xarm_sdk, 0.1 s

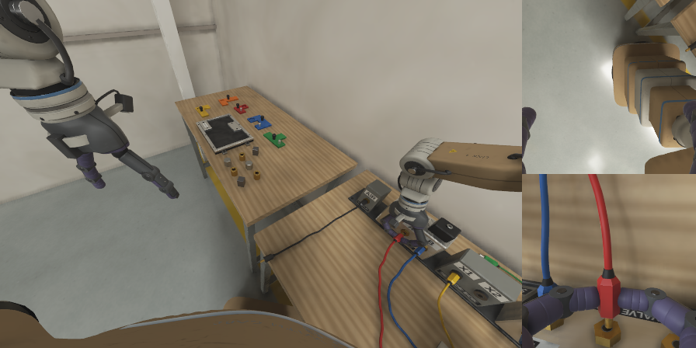R 392 -390 898, -25 -18 -95, 75 58 -31, 10, tips 0 -14 129, 0 13 130. L 258 274 1207, 0 0 -100, 0 -100 0, 126, tips 0 75 146, 0 -74 147. Base. Camera 96 12 1456, 67 11 -73, 15 -99 0
right.set_servo_cartesian([391.6, -390.4, 898.4, -161.7, -0.5, 127.5])
right.set_gripper_position(65)
right.move_thumb(0.0, -13.7, 128.6)
right.move_index(0.0, 12.6, 129.7)
left.set_servo_cartesian([257.8, 273.8, 1207.0, -179.9, 0.0, 0.1])
left.set_gripper_position(850)
left.move_thumb(0.0, 74.6, 146.0)
left.move_index(0.0, -74.0, 146.6)
base.move(0.0, 0.0, 0.0)

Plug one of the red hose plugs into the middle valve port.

right.set_servo_cartesian([394.5, -393.1, 899.1, -161.7, -0.4, 127.5])
right.set_gripper_position(0)
right.move_thumb(0.0, 4.6, 113.2)
right.move_index(0.0, -12.5, 114.6)
left.set_servo_cartesian([257.8, 273.9, 1207.0, -180.0, 0.0, 0.1])
